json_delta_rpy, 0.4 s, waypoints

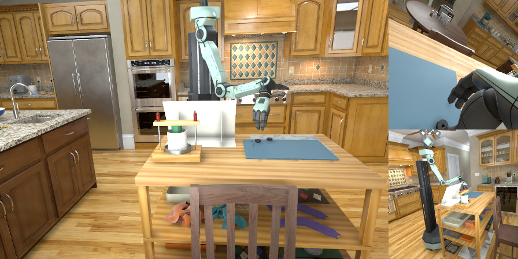R 567 256 110, 0 0 -100, 79 -62 0, 48, tips 19 23 149, 31 90 150, 8 90 150, -14 48 80. Base. Camera 1943 -246 496, -96 7 -27, 9 100 -3

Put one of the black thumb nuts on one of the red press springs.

{"arm": {"position": {"x": -22.5, "y": 55.6, "z": -45.7}, "rotation": {"roll": 0.3, "pitch": 0.0, "yaw": 1.1}, "thumb": {"thumb_x": 0.1, "thumb_y": -0.3, "thumb_z": 0.0}, "index": {"index_x": 0.0, "index_y": 0.1, "index_z": 0.0}, "middle": {"middle_x": 0.0, "middle_y": 0.1, "middle_z": 0.0}, "ring": {"ring_x": 0.0, "ring_y": 0.0, "ring_z": 0.1}}}
